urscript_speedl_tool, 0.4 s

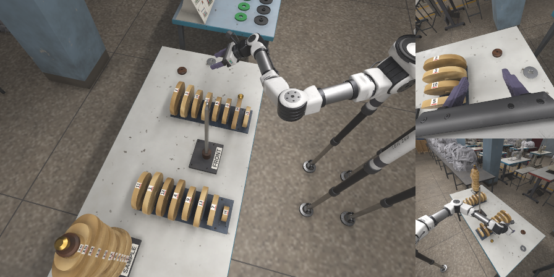R 43 868 903, -75 63 19, 26 1 97, 72. Base. Camera 1057, 1 88 48, 100 -1 0

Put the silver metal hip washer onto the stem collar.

speedl(in_tool([-0.002, 0.185, 0.078, -0.27, -0.01, 0.22]), a=5)
rq_move(88)
set_base([0.000, 0.000, 0.000])
